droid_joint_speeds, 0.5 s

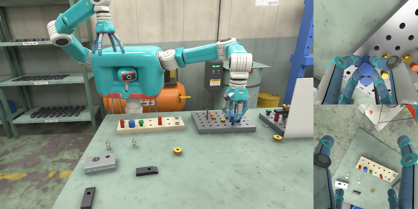R joints 121 21 -53 73 113 -115 -1, 352 39 322, 0 0 -100, 0 100 0, 126, tips 0 -73 123, 72 0 123, 0 72 123, -72 0 123. L joints 65 97 -67 84 -77 84 -74, 422 590 64, 0 0 -100, 23 -97 0, 21, tips 0 17 123, 17 0 123, 0 -17 123, -17 0 123. Torso joints 360. Base. Camera 1156 452 395, -91 -22 -36, -22 97 -4

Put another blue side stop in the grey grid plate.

[0.00, 0.00, 0.00, 0.00, 0.00, 0.00, 0.00, 0.00, 0.000, 0.000, 0.000, 0.000, 0.000, 0.000, 0.000, 0.000, 0.000, 0.000, 0.000, 0.000, -0.02, 0.00, 0.00, 0.01, 0.00, -0.02, 0.00, 0.95, 0.000, 0.000, 0.000, 0.000, 0.002, 0.000, 0.000, 0.000, 0.000, 0.000, 0.002, 0.000, 0.000, 0.000, 0.000, 0.000]
